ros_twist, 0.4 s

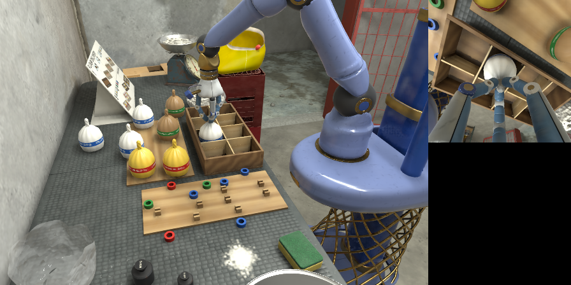R 430 -242 137, -1 0 -100, 2 -100 0, 8, tips 0 -11 146, 11 7 147, -11 6 146. Base. Camera 618 690 632, -18 -83 -53, -98 22 -1

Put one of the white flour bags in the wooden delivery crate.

twist: {linear: {x: 0.001, y: 0.001, z: -0.032}, angular: {x: 0.00, y: 0.00, z: 0.00}}
gripper: {position: 0.000}
thumb: {thumb_x: 0.000, thumb_y: 0.000, thumb_z: 0.000}
index: {index_x: 0.000, index_y: 0.000, index_z: 0.000}
middle: {middle_x: 0.002, middle_y: 0.004, middle_z: 0.001}
cmd_vel: {linear: {x: 0.000, y: 0.000}, angular: {z: 0.000}}
